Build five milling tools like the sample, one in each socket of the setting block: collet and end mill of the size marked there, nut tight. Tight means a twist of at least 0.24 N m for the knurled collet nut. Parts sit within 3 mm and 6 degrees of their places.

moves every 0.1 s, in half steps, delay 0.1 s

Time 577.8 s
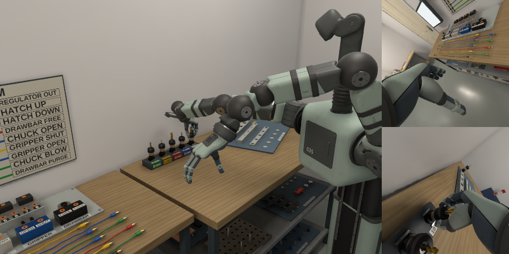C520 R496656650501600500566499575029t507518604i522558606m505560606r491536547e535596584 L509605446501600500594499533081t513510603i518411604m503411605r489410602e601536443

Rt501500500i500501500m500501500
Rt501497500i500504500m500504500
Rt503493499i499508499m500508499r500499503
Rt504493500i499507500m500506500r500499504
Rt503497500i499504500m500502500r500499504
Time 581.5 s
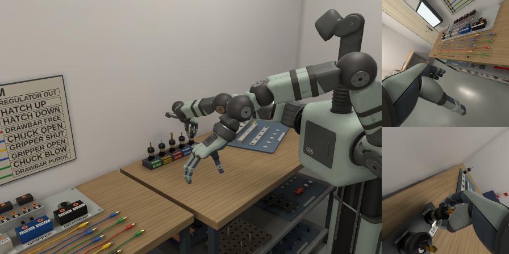C520 R496656650501600500564499577024t506520604i522556605m505559606r492534548e535595584 L508605446501600500594499533081t513510603i518411604m503411605r489410602e601536443

R507496496500504500500t514529489r500501499
hold
Rt515529489r500501499
R508498497t511523493i498490497m500487495
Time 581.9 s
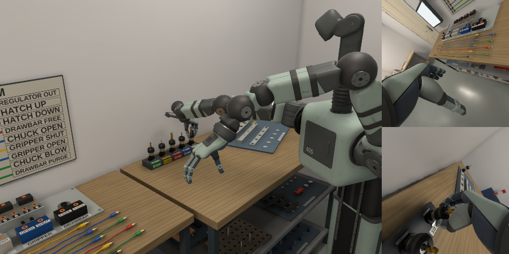C520 R496656650501600500566499575025t507520604i521556605m505559606r492535547e535597584 L509605446501600500594499533081t513510603i518411604m503411605r489410602e601536443

Rt503508499i499497499m500495499
Rt498500500i500501500m500501500r500499501
Rt499500500
Rt499500500i500501500m500501500
